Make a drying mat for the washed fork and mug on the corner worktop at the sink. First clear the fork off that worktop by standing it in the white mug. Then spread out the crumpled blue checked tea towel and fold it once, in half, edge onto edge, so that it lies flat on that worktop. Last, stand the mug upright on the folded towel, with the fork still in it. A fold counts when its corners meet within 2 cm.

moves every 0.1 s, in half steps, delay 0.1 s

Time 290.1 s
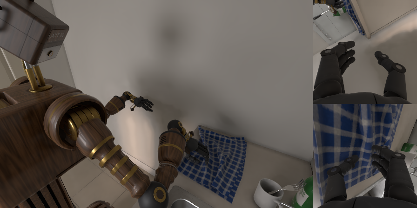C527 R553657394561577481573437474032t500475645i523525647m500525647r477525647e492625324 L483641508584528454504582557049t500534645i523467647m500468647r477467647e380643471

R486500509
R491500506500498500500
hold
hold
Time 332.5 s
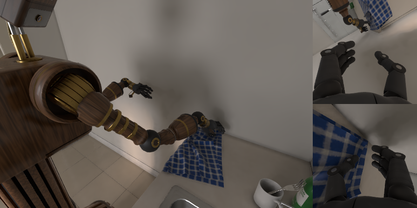C527 R595657450569567528570428500032t500475645i523525647m500525647r477525647e489612381 L483612508584528454504582557049t500534645i523467647m500468647r477467647e380614471

hold
hold
R502502497t500496501
R506502492501502498500
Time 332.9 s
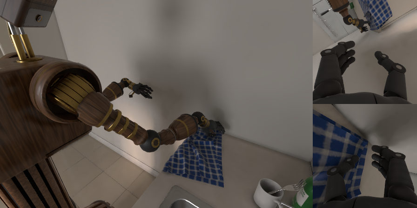C527 R596657450569567528570428500032t500475644i523525647m500525647r477525647e489612380 L483612508584528454504582556049t500534645i523467647m500468647r477467647e380614471

R512502484t500495501
R519502477501504498500
R524502471501506498500t500495501
R526504467501506498500
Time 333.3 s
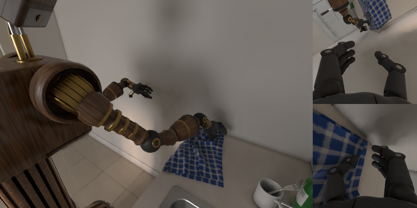C527 R599656446571565527568427497033t500474644i523525647m500525647r477525647e490611379 L483612508584528454504582557049t500534645i523467647m500468647r477467647e380614471

R528504466504504498500
R529504464504504498500t500496502
R529504464501506498500
R528504466501506498500t500496502
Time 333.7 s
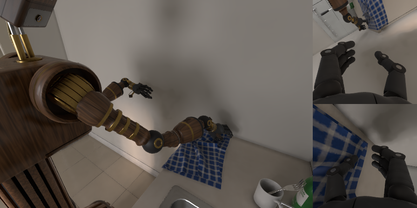C527 R605656439573564526567426492033t500474645i523525647m500525647r477525647e493609376 L483612508584528454504582557049t500534645i523467647m500468647r477467647e380614471

R525504469501506498500
R522504474501504498500t500495501
R516504482501504498500
R509504487
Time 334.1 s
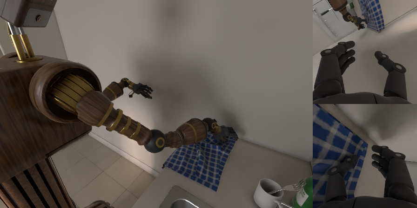C527 R610656434574562524566426489033t500474645i523525647m500525647r477525647e495608375 L483612508584528454504582557049t500534645i523467647m500468647r477467647e380614471

hold
R502506497
hold
hold
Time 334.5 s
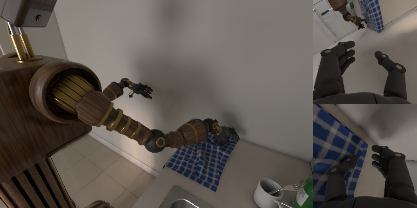C527 R610656433574562524566426489034t500474645i523525647m500525647r477525647e495607374 L483612508584528454504582556049t500534645i523467647m500468647r477467647e380614471

hold
hold
hold
R500502497497498500500t500492500i500503500m500503500r500503500
R500496497496496502500t500491500
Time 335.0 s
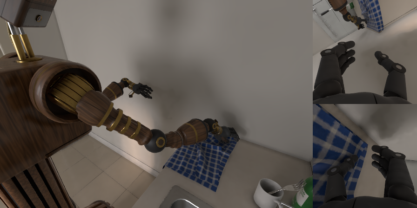C527 R610656433574562524566426489034t500474645i523525647m500525647r477525647e495608374 L483612508584528454504582557049t500534645i523467647m500468647r477467647e380614471

R498488496492494504500t500491500
R494480495488492506500
R489474495486488509500
R483474493482484511500t500502500
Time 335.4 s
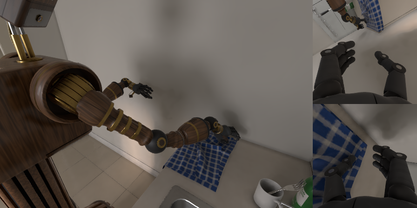C527 R609653432571567523569428498044t500466645i523528647m500528647r477528647e496606372 L484612508584528454504582556049t500534645i523467647m500468647r477467647e380614471

R480478490479480512500t500505500
R475484487477478515500
R472484484473476517500
R470484483470476520500
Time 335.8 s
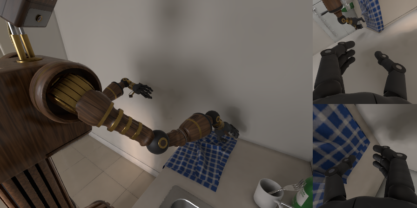C527 R604649429560577521575437521041t500469645i523528647m500528647r477528647e498604370 L483612508584528454504582556049t500534645i523467647m500468647r477467647e380614471

R469484485470474520500
R469486485469474519500
R469494485469474519500
R466502485467474521500
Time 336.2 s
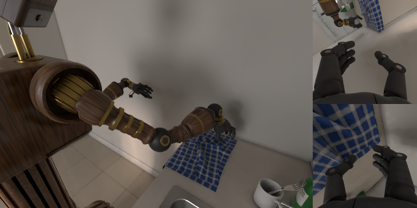C527 R597646426544589512575456549040t500470645i523528647m500528647r477528647e500601372 L483612508584528454504582557049t500534645i523467647m500468647r477467647e380614471

R466506485467474521500
R468510486470474520500
R471512489473476517500
R474514488474480516500
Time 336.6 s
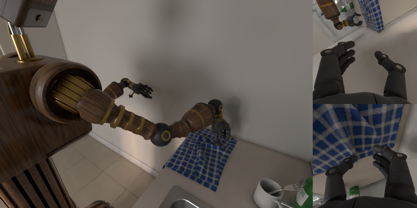C527 R589649422529596497568481571040t500470645i523528647m500528647r477528647e501600378 L483612508584528454504582557049t500534645i523467647m500468647r477467647e380614471

R480520490479484512500
R489528492486488509500
R495530494491492506500
R497528498495496504500
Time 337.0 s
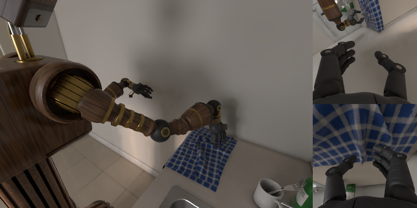C527 R586654420522597487560498580040t500470645i523528647m500528647r477528647e500599383 L483612508584528454504582556049t500534645i523467647m500468647r477467647e380614471

R498522496
R500512497
R498506499
hold
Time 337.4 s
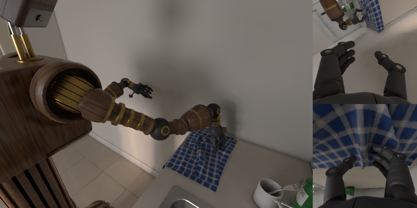C527 R585658419521597485559500581040t500470645i523528647m500528647r477528647e500599384 L483612508584528454504582556049t500534645i523467647m500468647r477467647e380614471

hold
R500498500
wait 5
Rt500503500i500499500m500499500r500499500
Rt500509498i500495499m500496499r500496499
Rt500503500i500498500m500498500r500498500
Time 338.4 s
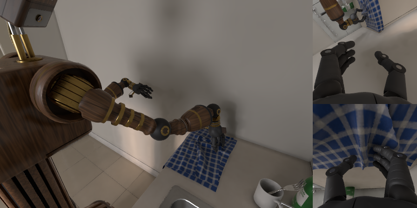C527 R585658419521597485559500581037t500472645i523527647m500527646r477527647e500599384 L483612508584528454504582557049t500534645i523467647m500468647r477467647e380614471

Rt500509498i500494499m500495499r500495499
Rt500500501i500500501m500501500r500501500
R500500500t500506498i500496499m500497499r500497499
Rt500499501i500499501m500498501r500498501
R498500499t500504499i500497499m500498500r500498500
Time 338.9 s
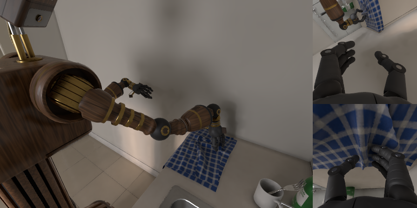C527 R585658419521597485559500581028t500478644i523523646m500524646r477523646e500599384 L483612508584528454504582556049t500534645i523467647m500468647r477467647e380614471

Rt500501501i500498500m500499501r500499501
Rt500502500m500499500r500499500
Rt500508498i500495499m500495499r500495499
Rt500501500i500499500m500499500r500499500
Rt500506498i500497499m500496499r500496499
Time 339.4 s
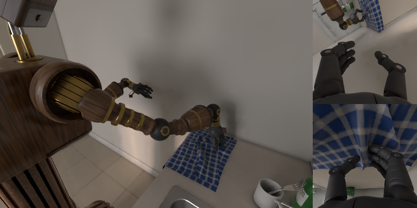C527 R585659419521597485559500581021t500482644i523519646m500521646r477521646e500599383 L483612508584528454504582557049t500534645i523467647m500468647r477467647e380614471

Rt500499502i500499501m500498501r500498501
Rt500502500i500499500m500499500r500499500
Rt500509497i500495499m500495499r500495499
Rt500502501i500496500m500495500r500495500
hold
